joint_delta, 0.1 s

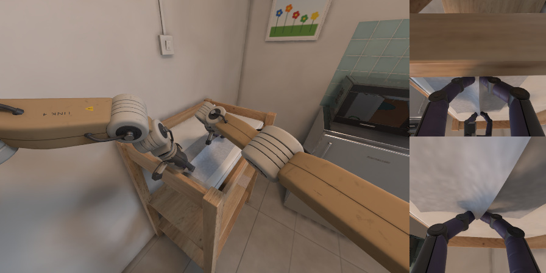R joints 86 -14 -38 12 -5 -73 -21, 685 -193 919, 50 -39 -77, 61 79 0, 3, tips 0 -11 147, 0 9 147. L joints 112 4 -106 85 -55 1 43, 496 -14 920, 36 -33 -87, 68 73 0, 7, tips 0 12 147, 0 -12 147. Torso joints 415. Head -10 33. Camera 117 -15 1304, 82 -15 -55, -17 -98 0

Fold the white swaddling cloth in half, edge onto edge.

R497500502500507502494497t500507499i500493499 L498499499499500502499493t500483492i500524488
